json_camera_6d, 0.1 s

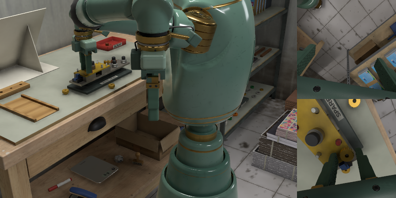R -238 -117 1477, 1 90 43, 57 35 -74, 33. L 11 5 824, 1 90 43, -1 43 -90, 110. Base. Camera 638, -1 -90 -43
{"right": {"position": [-0.238, -0.117, 1.477], "rotation": [0.821, -0.250, 0.514, 0.571, 0.347, -0.744], "gripper": 0.033}, "left": {"position": [0.011, 0.005, 0.824], "rotation": [1.000, -0.002, -0.018, -0.015, 0.435, -0.900], "gripper": 0.110}, "base": [0.000, 0.000, 0.000]}

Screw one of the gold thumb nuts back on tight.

{"right": {"position": [-0.237, -0.116, 1.477], "rotation": [0.826, -0.254, 0.504, 0.564, 0.353, -0.746], "gripper": 0.013}, "left": {"position": [0.011, 0.005, 0.823], "rotation": [1.000, -0.002, -0.017, -0.015, 0.435, -0.900], "gripper": 0.110}, "base": [0.000, 0.000, 0.000]}
